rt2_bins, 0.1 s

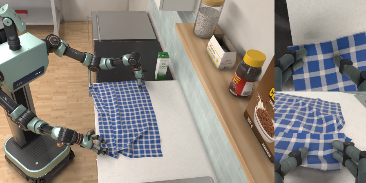R 763 -17 930, 62 61 -49, 75 -64 16, 45, tips 0 -31 145, 12 30 146, -12 31 147. L 613 539 929, 21 19 -96, 56 -83 -4, 51, tips 0 33 145, 12 -32 147, -12 -39 147. Camera 1347 -702 2194, -38 62 -68, 80 59 9

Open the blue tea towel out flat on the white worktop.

0 128 128 128 128 128 128 165 128 128 128 128 128 128 128 128 128 128 128 128 129 128 128 166 128 127 128 128 129 128 128 128 128
